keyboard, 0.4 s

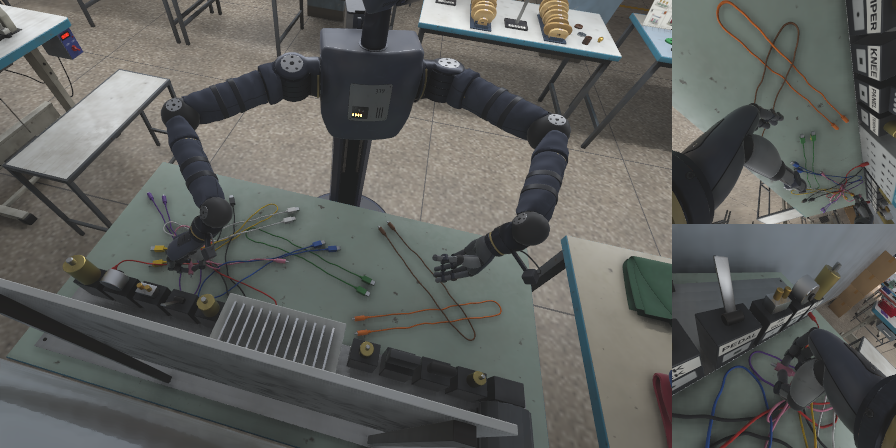R -354 809 391, -2 99 -14, -98 -5 -21, 1, tips 18 34 107, 19 54 109, 7 45 62, -10 43 56, -21 42 51. L 297 709 366, -94 34 0, -34 -94 0, 96, tips 15 12 123, 21 -106 124, 4 -106 125, -13 -107 122, -28 -104 102. Base. Camera 862, 4 82 57, 100 -5 0

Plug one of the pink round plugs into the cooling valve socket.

R> a25 f7 s4 k2 e13 l1 x1
